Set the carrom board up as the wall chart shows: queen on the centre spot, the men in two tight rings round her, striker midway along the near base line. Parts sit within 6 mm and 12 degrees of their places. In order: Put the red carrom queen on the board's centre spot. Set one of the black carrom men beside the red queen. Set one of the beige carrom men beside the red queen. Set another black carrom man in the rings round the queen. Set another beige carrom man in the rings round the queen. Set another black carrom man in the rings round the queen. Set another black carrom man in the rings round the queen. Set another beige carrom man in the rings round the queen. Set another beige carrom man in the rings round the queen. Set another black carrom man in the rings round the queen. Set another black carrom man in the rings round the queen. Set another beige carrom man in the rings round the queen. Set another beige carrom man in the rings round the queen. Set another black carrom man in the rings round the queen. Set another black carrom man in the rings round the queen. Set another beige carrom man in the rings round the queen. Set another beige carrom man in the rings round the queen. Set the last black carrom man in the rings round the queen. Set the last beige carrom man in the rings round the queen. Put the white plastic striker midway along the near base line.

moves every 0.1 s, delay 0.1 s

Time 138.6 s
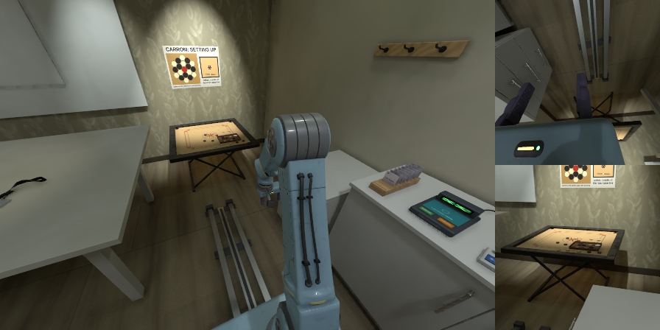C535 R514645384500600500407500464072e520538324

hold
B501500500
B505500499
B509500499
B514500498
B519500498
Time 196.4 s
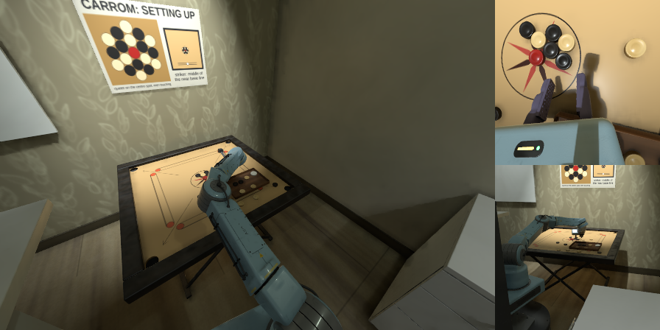C535 R459649451447574542562500579037e466600351

R546499478498509498500e493488490
R547500478498509497500
R547501478498508497500
R547500478497508498500
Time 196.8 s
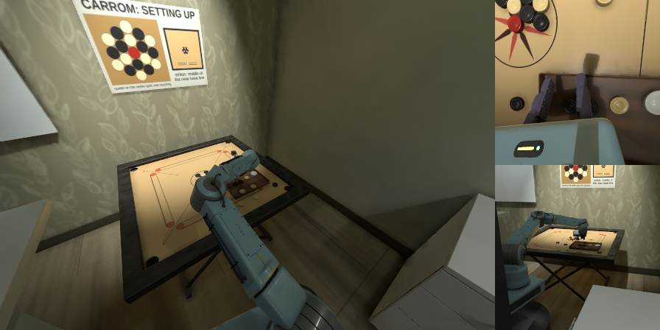C535 R479649442455576546571500570037e464595347

R547501478497509498500
R547501479498509498500e504495501
R544503480498508498500
R534505484498506498500
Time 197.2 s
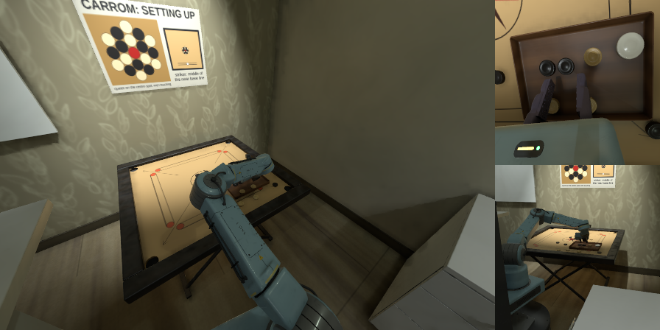C535 R499649433462579549579500561037e466591347

R523505489499504499500
R511504495
R504502499499501500500
hold
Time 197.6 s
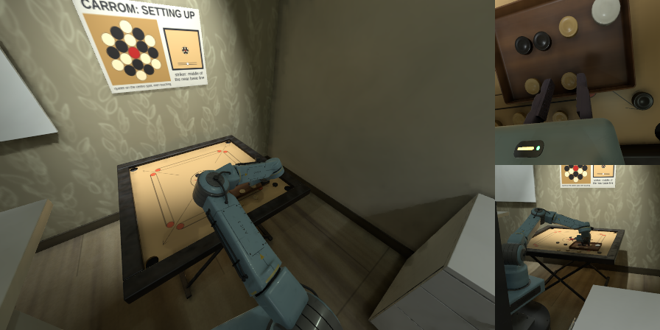C535 R507651429466580550582500557037e468591348

hold
R499503500
R499506500
R500508500
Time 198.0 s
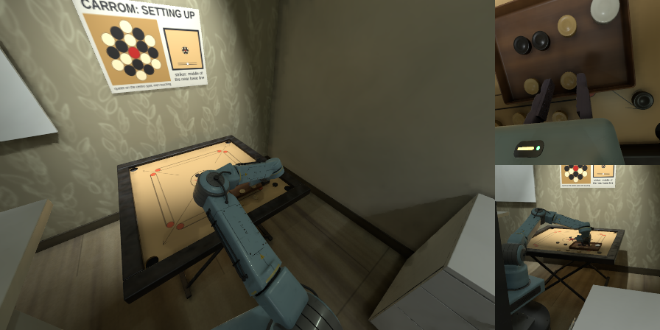C535 R507652429466580549583500556037e467592349

R501508500
R500508500
R499508500
R499506499
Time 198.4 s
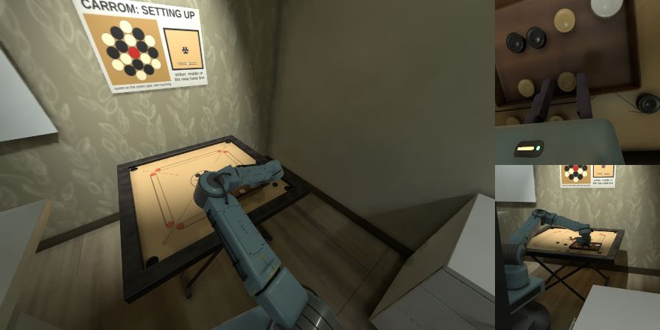C535 R507655429466580549583500556037e467594349

R499503499
hold
R499500500
R499500500500500500490
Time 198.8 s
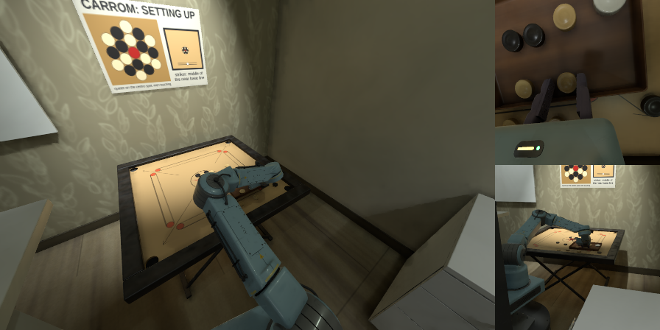C535 R507656429466580549583500556037e467594349

hold
hold
R501500500500500500493
hold
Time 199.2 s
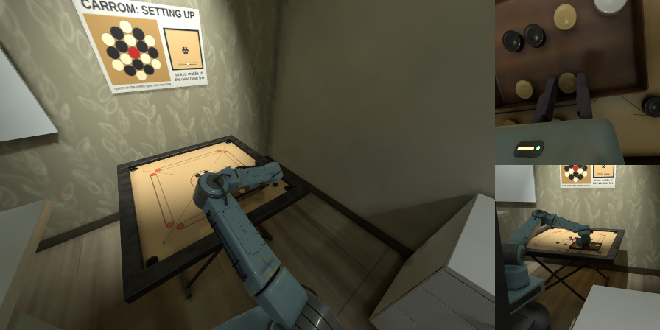C535 R507656429466580549583500556030e467594349

hold
R499497500500500500505
R497492500
R490486502
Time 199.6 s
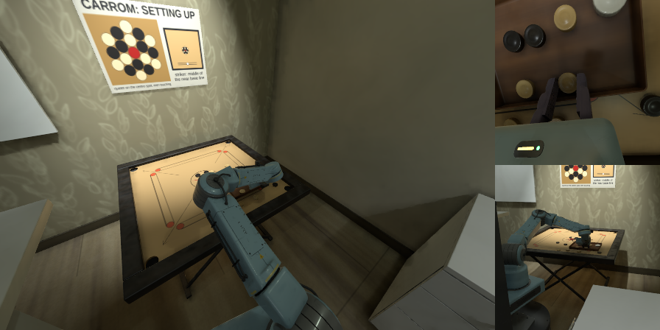C535 R507655429466580549583500556030e467593349

R479483506e491495490
R468486510e486500488
R458493512e483505487
R454498514e483509488
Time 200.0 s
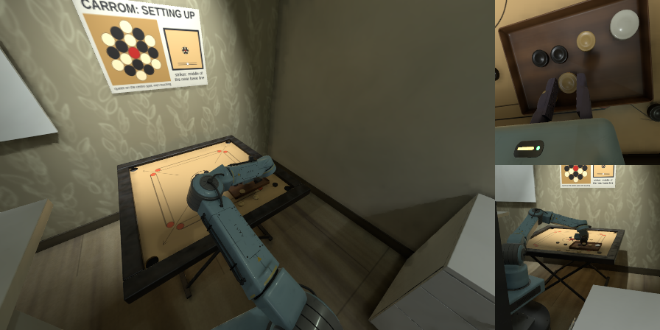C535 R494649432466580549583501556030e461593344

R451500514
R452500514
R451500514
R452500514
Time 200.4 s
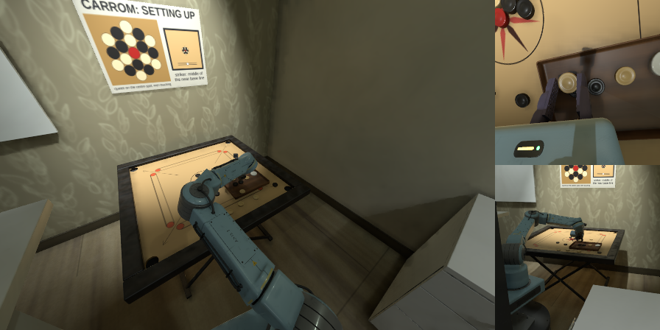C535 R473649439466580549583500556030e456597340

R452499514
R452502513e493516498
R455507513
R463510511
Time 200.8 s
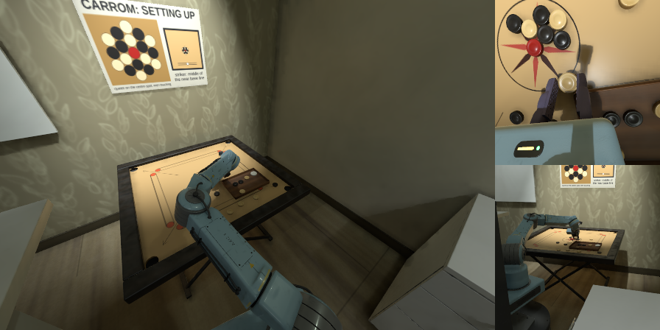C535 R452651444466580549583500556030e453603339

R475508507501500500500
R486505504
R495502502
hold
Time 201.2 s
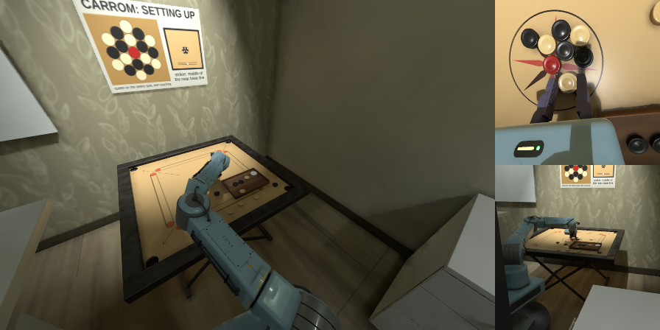C535 R445653446466580550583500556030e453606340

hold
hold
R499502502
R498505503
R499506502
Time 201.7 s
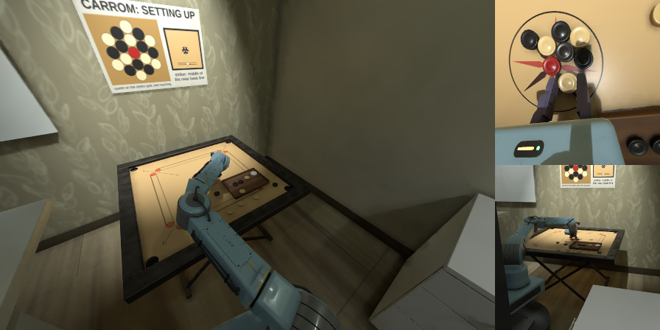C535 R445654447466580550583500556030e453607341

R500504501
R500505500
R500507500
R500506500
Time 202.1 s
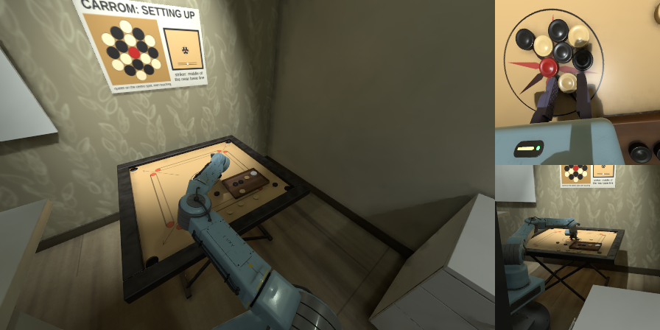C535 R445656447466580550583500556030e453609341

R500503500500500500514
R500501500500500500507
hold
hold
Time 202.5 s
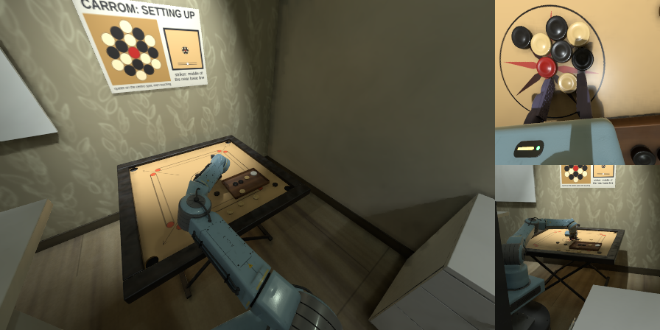C535 R445657447466580550583500556037e453609341

R501499499
R505499493
R508500487
R504500485
